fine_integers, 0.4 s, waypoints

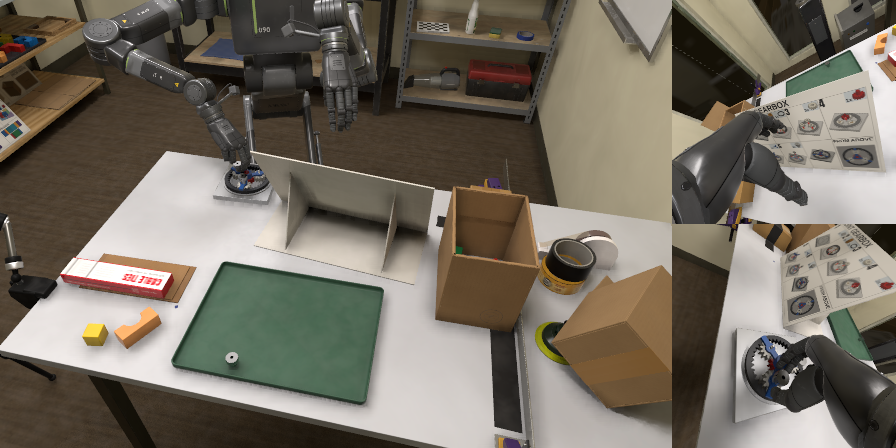R 445 -163 64, 0 -1 -100, 78 63 -1, 28, tips 15 25 124, 24 68 126, 6 68 125, -10 42 59, -22 40 53. L 621 82 304, 0 0 -100, -100 0 0, 96, tips 15 12 123, 21 -106 124, 4 -106 125, -13 -107 122, -28 -104 102. Base. Camera 1615 -94 871, -72 14 -67, 17 98 2
44518,-16340,6428,13550,28338,-126,2820,1521,2486,12445,2373,6823,12576,590,6789,12485,-1031,4155,5945,-2154,4022,5287,62092,8205,30447,22211,-22190,-26,9600,1504,1201,12308,2110,-10566,12424,402,-10619,12530,-1255,-10690,12154,-2814,-10436,10223,0,0,0

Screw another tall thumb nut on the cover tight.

44689,-16515,6571,5877,30864,-62,2850,1532,2463,12448,2372,6838,12575,589,6827,12483,-1027,4018,6600,-2107,3952,5911,62115,8244,30484,22202,-22180,-34,9600,1502,1197,12309,2112,-10564,12424,402,-10618,12530,-1256,-10692,12154,-2815,-10435,10223,0,9,-3
